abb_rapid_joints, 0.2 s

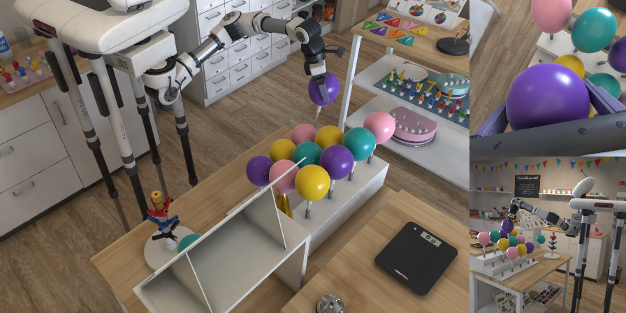R joints -80 110 75 89 81 89 135, 741 303 1190, 30 14 -94, 53 -84 4, 106. Torso joints 687. Base. Camera 1250 -767 2004, -47 54 -70, 78 63 -5
MoveAbsJ [-80.4,110.4,75.4,89.3,81.4,88.7,134.5], vmax, fine, tool0;
g_MoveTo 106.1;
Set_torso [687.0];
Set_base [0.0,0.0,0.0];

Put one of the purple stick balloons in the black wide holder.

MoveAbsJ [-82.7,112.9,70.3,93.3,75.4,93.0,132.6], vmax, fine, tool0;
g_MoveTo 100.6;
Set_base [0.0,0.1,0.0];
